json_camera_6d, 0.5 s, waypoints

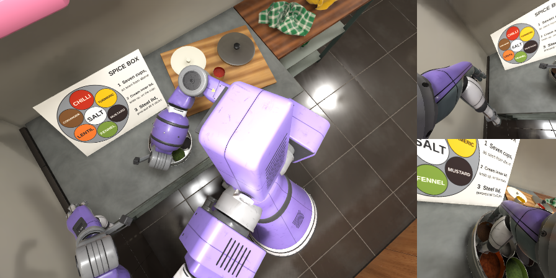R -227 19 1024, -21 25 94, -4 -97 25, 34, tips 15 13 124, 15 80 125, 6 44 63, -10 43 56. L -316 222 685, -5 25 97, 84 54 -9, 96, tips 15 12 123, 21 -106 124, 4 -106 125, -13 -107 122. Base. Camera 1060, 5 -25 -97
{"right": {"position": [-0.227, 0.019, 1.024], "rotation": [-0.977, -0.016, -0.214, -0.039, -0.968, 0.249], "gripper": 0.034, "thumb": [0.015, 0.013, 0.124], "index": [0.015, 0.080, 0.125], "middle": [0.006, 0.044, 0.063], "ring": [-0.010, 0.043, 0.056]}, "left": {"position": [-0.316, 0.222, 0.685], "rotation": [0.542, -0.805, 0.240, 0.839, 0.536, -0.094], "gripper": 0.096, "thumb": [0.015, 0.012, 0.123], "index": [0.021, -0.106, 0.124], "middle": [0.004, -0.106, 0.125], "ring": [-0.013, -0.107, 0.122]}, "base": [0.000, 0.000, 0.000]}

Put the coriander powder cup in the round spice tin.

{"right": {"position": [-0.226, 0.023, 1.032], "rotation": [-0.977, -0.015, -0.213, -0.039, -0.968, 0.249], "gripper": 0.018, "thumb": [0.016, 0.024, 0.123], "index": [0.016, 0.069, 0.124], "middle": [0.006, 0.044, 0.063], "ring": [-0.010, 0.043, 0.056]}, "left": {"position": [-0.316, 0.222, 0.685], "rotation": [0.542, -0.805, 0.241, 0.839, 0.537, -0.094], "gripper": 0.096, "thumb": [0.015, 0.012, 0.123], "index": [0.021, -0.106, 0.124], "middle": [0.004, -0.106, 0.125], "ring": [-0.013, -0.107, 0.122]}, "base": [0.000, 0.000, 0.000]}
